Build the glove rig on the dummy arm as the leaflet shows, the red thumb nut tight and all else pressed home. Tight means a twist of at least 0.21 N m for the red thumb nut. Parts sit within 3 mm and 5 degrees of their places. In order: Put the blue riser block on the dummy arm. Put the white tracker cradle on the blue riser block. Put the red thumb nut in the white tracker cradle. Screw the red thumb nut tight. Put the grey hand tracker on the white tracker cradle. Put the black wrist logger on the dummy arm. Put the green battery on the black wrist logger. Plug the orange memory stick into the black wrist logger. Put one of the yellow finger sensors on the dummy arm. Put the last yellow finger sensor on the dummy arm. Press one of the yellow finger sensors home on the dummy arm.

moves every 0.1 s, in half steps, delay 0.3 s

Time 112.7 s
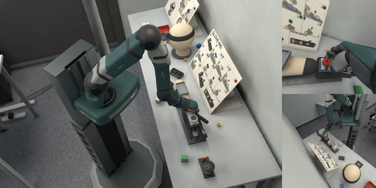C551 R527813469512594530593500463015t506532623i525563625m505560624e487677460

Rt516523491i498489496m500491496
Rt512518494i499492497m500493497
R503500503t504506499i500497499m500498499
R500500508498496500500t500499500i500501500m500501500
R500498508494492501500t500497500i500503500m500503500
R502498508490486502500t501495500i500504500m500505500
R505498511473466507500t505488501i500510500m500513501
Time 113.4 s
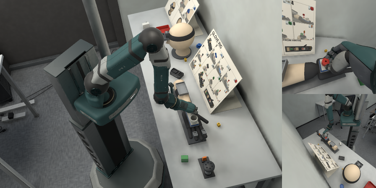C551 R526813468518592536589500455013t507534622i524563624m506559624e488678460

R505498513457444510500t508486502i500512501m501514501
R503498512448430508500t508489502i500506501m501512501
R500498510446426505500t504497501i500499501m501503501
R500498510446422497500m500499500
R496500509446424488500t500503500m500497500
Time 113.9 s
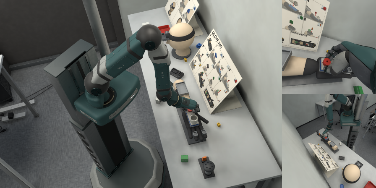C551 R526813470506598521598499478035t511523623i524574625m506571625e485675461

R494502510448428482500
R494502508454436478500t500501500
R495502505472462484500
R499502502490486494500
hold
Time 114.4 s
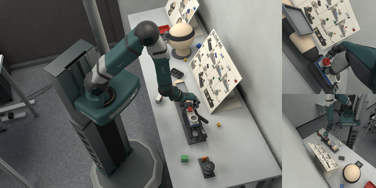C551 R526813470513596476590499545038t515520624i524573626m506573625e484674465

R500500500500500500500
hold
Rt500504500i500494500m500495500
hold
R498500500502502501500t500504500i500494500m500495500
R498500500502504501500t500504500i500499499m500495500
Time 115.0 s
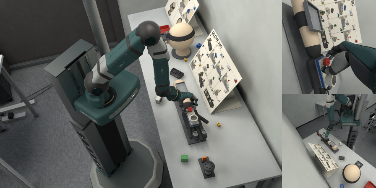C551 R526813470524591467580500559037t515521624i524573626m506573625e485676467

R498500499503504503500t500504500m500495500
R500500498505506503500t500504500m500495500
R501498498507512504500t500504500m501500500
R503498497519526512500t500499500i500499500m500499500
R505498495531544517500t501510498i499495499m500494498
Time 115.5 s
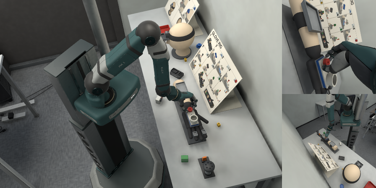C551 R526813471522592468582500557027t515527624i524572626m506565625e485675467

R506498492539556515500t502520494i499490498m499488496
R504498493542560513500t503528490i498487497m499485494
R504498493543562508500t504523492i499492498m499487495
R502498491542562504500t506525490i499492498m499486494
R500498490543560498500
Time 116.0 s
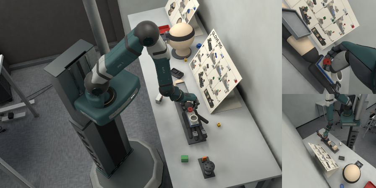C551 R526813470502600491598500521019t513530624i524565624m507564625e484673464

R500500490544560494500t511525491i499494498
R498500490543556490500t513524491
R496502491538548487500
R496502493524530490500t517524491m499484493
hold
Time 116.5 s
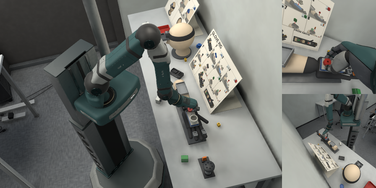C551 R526813470507597525596500473017t506532623i524563624m507565625e485675461

R501502496502504500500t519523491i498492497m498482492
hold
R501500498500500500500t520523491
R503500497491490504500t521524491
R504500499483482508500
R501500498487486507500
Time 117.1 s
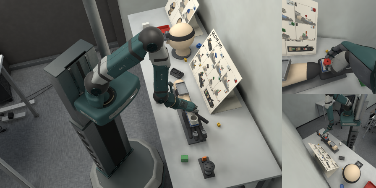C551 R526813470518592536590500457018t506532622i524564624m507566625e487678460

R501498496t509525491i498494498m499484494
hold
hold
Rt504513496i500497499m500492497
Rt500500499i501500500m500499500
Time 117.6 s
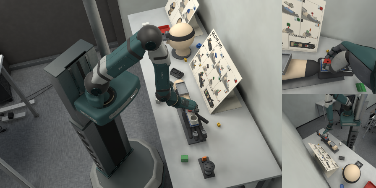C551 R526813470511595529594500466018t518531624i523563624m506565625e486676461

Rt500498500i500502500m500502500
Rt501496500i500504500m500504500
R499500496500500500500t501492500i500509500m500508499
R500500498t499491500i500510501m500507500
Rt498494500i500505501m500504500
hold
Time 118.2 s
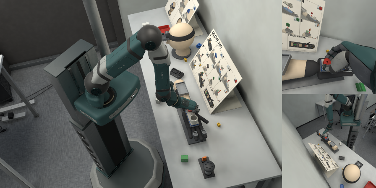C551 R527813470511595529594500466028t517526624i523568624m507569625e486676461

R500488498
R500464492i501500500
R507450468496504501500
R514452429490508502500
R519464399488510503500
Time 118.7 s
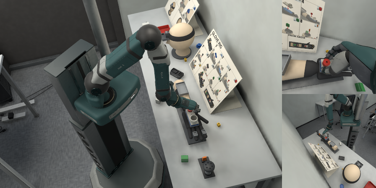C551 R527811469511595529594500466039t516520624i523573625m507573625e485675461

R524480383486512503500
R523494381487512505500
R523506381485510506500
R523514379485508506500
R523518373487508507500
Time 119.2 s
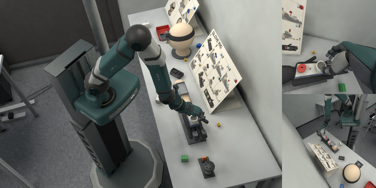C551 R531802448511597520591499458039t515519624i524573625m507573625e476666451

R523522373487508507500
R522526378487506507500
R521530382487504507500
R519532380487502507500
R512536396489502507500
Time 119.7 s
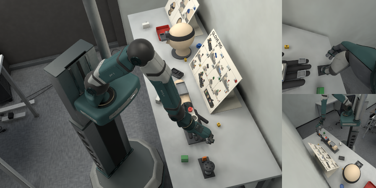C551 R537806417505600508588499452039t515519624i524573625m507573625e478671436

R508538428493500504500
R503532462
R501516485498500500500
hold
hold
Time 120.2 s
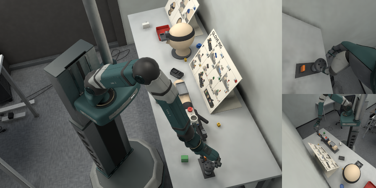C551 R541816393499600500587500451039t515520624i524573625m507573625e482683422

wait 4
R500500498
hold
hold
hold
Rt500488500i500513500m500513500
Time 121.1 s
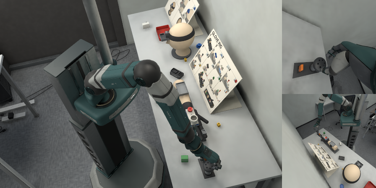C551 R541816392499600500587500450039t515520624i524573625m507573625e482684422

Rt500481500i500519500m500519500
Rm500517500
hold
Rt500497500
hold
hold
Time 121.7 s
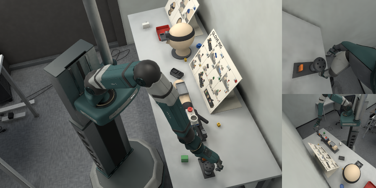C551 R541816392499600500587500450071t515504624i524590625m507590625e482684422

hold
R500508502
R501522504
R501532506
R501536504
R501532504
R500530502
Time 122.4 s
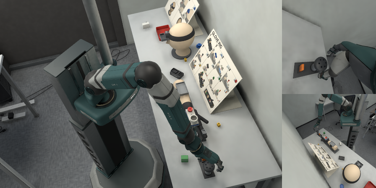C551 R541819392499600500587500450077t515501624i524592625m507593625e483685421

R499522502
hold
hold
hold
Rt500506500i500494500m500495500
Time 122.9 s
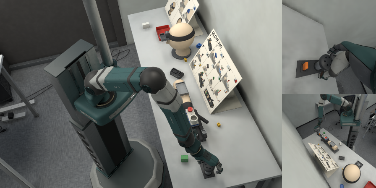C551 R541827393500600500587500451077t515501624i524592625m507593625e486692420

R500500500500500500500
Rt500506500i500494500m500495500
Rt500506500i500494500m500495500
Rt500505500i500494500m500495500
Rt500505500i500494500m500495500
Rt500505500i500495500m500495500
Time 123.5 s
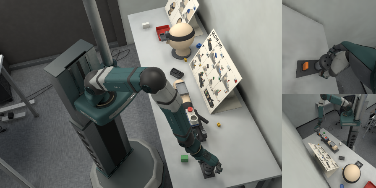C551 R541826393500600500587500451065t515507624i524586625m507588625e486692420

Rt500504500i500495500m500495500
Rt500504500i499500500m500495500
Rt500499500m500495500
Rt500504500i499498500m500498500
Rt501515498i500492499m500494498
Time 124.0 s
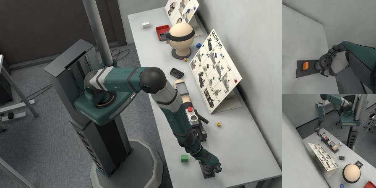C551 R541826393500600500587500451052t515513624i524580625m506579625e486692420

Rt501525496i499487499m500490497
Rt502527495i499487498m500488497
Rt502528495i499486498m499487497
R500488500i499485498
R502466500
R500438508500498500500t502527494
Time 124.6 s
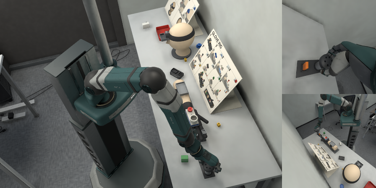C551 R541827393500600500587500451049t515515624i524578625m506578625e486692420

R495416524500496500500
R489414550500492500500
R486430577500486500500
R484448596500482502500
R482460605500480502500
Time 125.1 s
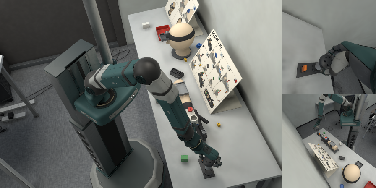C551 R540813396500600500588500452048t515515624i524578626m506578625e482682424

R482462607500478502500
R482462607500478500500
R481460609500476500500
R480460607500476502500
R482460607500476502500
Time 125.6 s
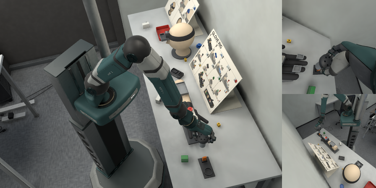C551 R536800421499600499595500468048t515515624i524578626m506578625e475668437

R484458607500474502500
R487470592500478502500
R491496566500484500500
R495512538
R500510518
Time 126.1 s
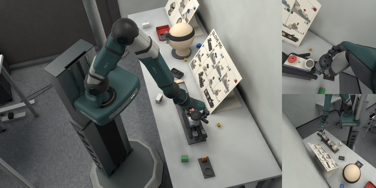C551 R531790447499600498599501490048t515515624i524578626m506578625e465658451

hold
R499500504500500500500
hold
hold
hold
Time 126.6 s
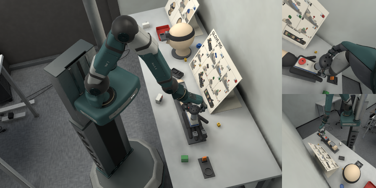C551 R530791454499600499600501495048t515515624i524578626m506578625e465658455

R500498500500500500500
hold
R500502498502502500500
R499506496504508501500i497485497m501487497
R499508496506508501500
R501510498
R500510500
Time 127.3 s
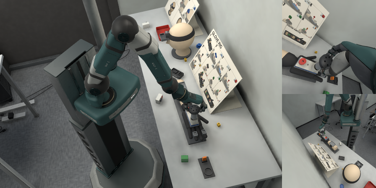C551 R530791454499600499600501494048t515515624i524578626m506578625e465658455

R500508500
R500506498
hold
hold
R500500500500500500500
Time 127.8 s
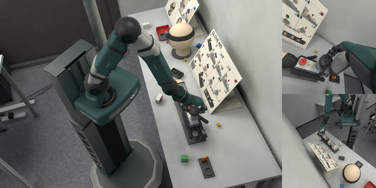C551 R530794454499600502600501491048t515515624i523578625m507578625e468660454

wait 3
R498504500
R498512500
R500516500
R502514500
R500514500
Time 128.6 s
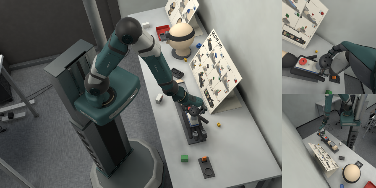C551 R530795453499600501600501491048t515515624i523578625m507578625e469661454

R500514498
R500512498
R500508500
R498506500
R500508500
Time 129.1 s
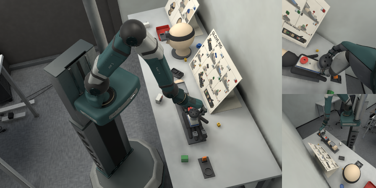C551 R530799453499600501600501491048t515515624i523578625m507578625e472663454

R500510500
R500512500
hold
hold
hold
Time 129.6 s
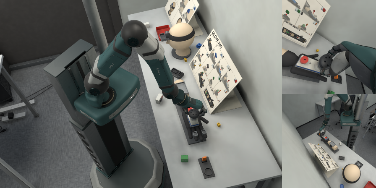C551 R530800453499600501600501491048t515514624i523577625m507577625e473664454

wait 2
Rt501514498i499493499m500494499
Rt500501500i500499500m500499500
Rt500498500i500502500m500502500
Rt500496500i500504500m500504500
Rt500491500i500511500m500511500
Ri500511500m500511500
Rt500495500i500507500m500507500
Rt500499500
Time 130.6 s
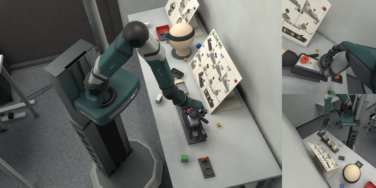C551 R530801453499600501600501491059t515509624i523582625m506582625e474665454

R500486502t500501500
R500462508500498500500
R496460534500492500500t500501500
R489482577500480500500
R485506610500470500500
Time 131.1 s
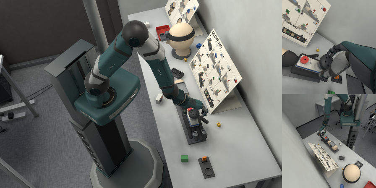C551 R530799454499600502600501491070t515504624i523589625m507589625e474664454

R484514623500466500500
R483516625500466500500
R483518625500466498500
R483522625500466498500
R483520627500468500500
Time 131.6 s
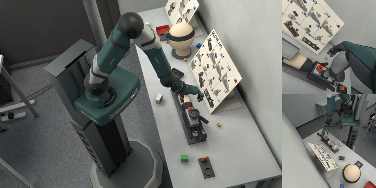C551 R527797476499600500599501512070t515504624i523589625m507589625e470661463

R479520628502470500500
R477520629502470500500
R479522628500470500500
R481524628500470500500
R481524628502472500500
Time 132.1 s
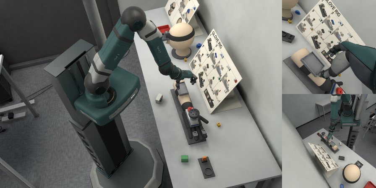C551 R523802507499600500592501540070t515505624i523589625m507589625e472666479

R479524626501474498500
R478524624501474498500
R480522624502476500500
R482530615502480500500
R484546596502484500500
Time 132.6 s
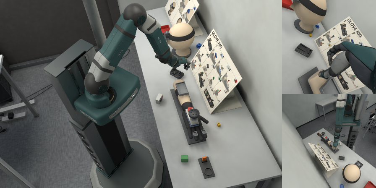C551 R519809541500600499577501564070t515505624i523589625m507589625e471675499

R485560567500488500500
R492566537
R497562515502498500500
R499554504
R500540500
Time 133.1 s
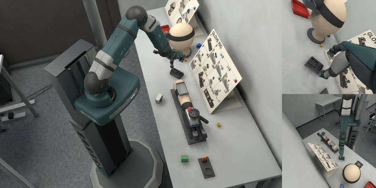C551 R516820562500600498568501573070t515505624i523589625m507589625e471686510

R500520500
hold
hold
hold
hold
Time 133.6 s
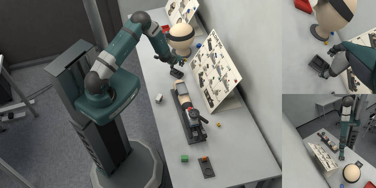C551 R516830563501600499568500573070t515505624i523589625m507589625e474696514

hold
hold
R502500500
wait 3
R500514500
R498530500
R498536500
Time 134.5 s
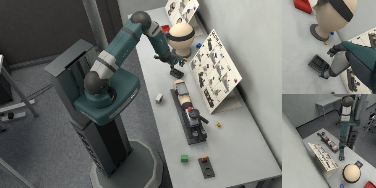C551 R516830563501600499568500573070t515505624i523589625m507589625e475696514

R500530500
R500526500
R500522500
R500514500
hold
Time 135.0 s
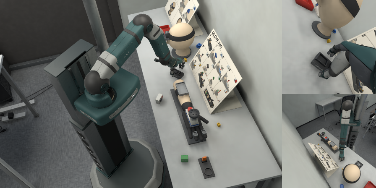C551 R516837563500600499568500573070t515505624i523589625m507589625e476703516

hold
hold
Rt500505500i500495500m500495500
hold
Rt500505500i500495500m500495500
Rt500505500i500495500m500495500
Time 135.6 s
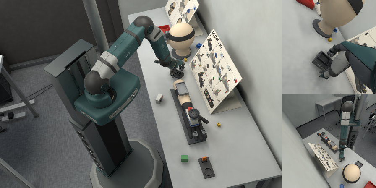C551 R516839563501600499568500573070t515505624i523589625m507589625e477705517

Rt500505500i500495500m500495500
Rt500504500i500495500m500495500
Rt500504500i500495500m500495500
Rt500504500i500495500m500495500
Rt500504500i500495500m500495500
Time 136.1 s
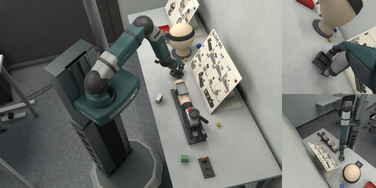C551 R516839563501600499568500573052t515513624i523580625m506580625e477705517

Rt500499500i500495500m500495500
Rt500505500i500498500m500498500
Rt501516498i500495499m500495499
Rt502527495i499491498m500491497
Rt502527494i499489498m499489497
Rt502527493i499486497m499486496
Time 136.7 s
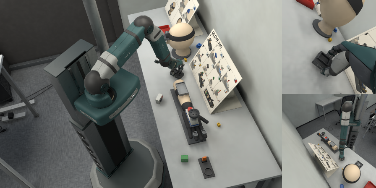C551 R516839563501600499568500573046t515514624i523574625m506574625e477705517

hold
hold
R500474500
R500446500
R500414500
